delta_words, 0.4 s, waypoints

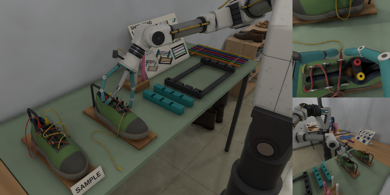R -147 497 743, -52 77 -38, -24 30 92, 90, tips 0 -13 199, 11 6 200, -111 64 184. Camera 1419, 0 54 84, 100 -1 0

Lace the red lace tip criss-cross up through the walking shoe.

R down 4 tipaway 0 close 2t500501500i498499500m500500500
